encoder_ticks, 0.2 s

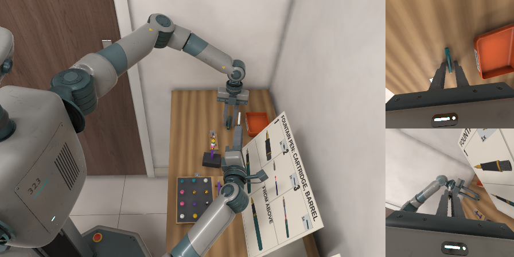R joints 41 -10 -51 78 91 -39 -164, 542 390 226, -3 100 0, 28 1 -96, 9. L joints 86 77 -112 81 -75 64 -91, 501 628 17, 0 -18 -98, 100 3 0, 25. Torso joints 727. Base. Camera 513 -307 978, -13 66 -74, 98 20 1
2513,1930,1463,2933,3080,1601,187,9,3023,2929,774,2964,1192,2773,1013,25,727,0,0,2048

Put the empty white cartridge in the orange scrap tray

2512,1930,1464,2934,3081,1601,185,0,3058,2946,789,2999,1163,2814,1046,25,727,0,0,2048
